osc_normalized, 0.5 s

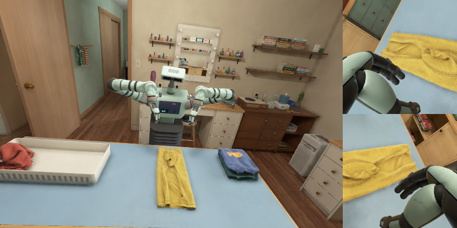R 479 -125 1066, -16 -7 -98, 89 41 -18, 42, tips 12 12 105, 18 67 106, 3 67 106. L 476 123 1066, -16 7 -98, -90 40 18, 43, tips 13 -12 104, 18 -67 105, 3 -67 105. Base. Camera 1373 -133 1514, -91 11 -41, 7 99 11

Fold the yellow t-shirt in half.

[-0.089, 0.134, -0.445, 0.038, -0.101, 0.202, -0.08, 0.000, 0.000, 0.000, 0.000, 0.000, 0.000, 0.000, 0.006, 0.000, -0.087, -0.129, -0.439, -0.038, -0.107, -0.187, -0.08, 0.000, 0.000, 0.000, 0.000, 0.000, 0.000, 0.000, 0.000, 0.000, 0.000, 0.000, 0.000]
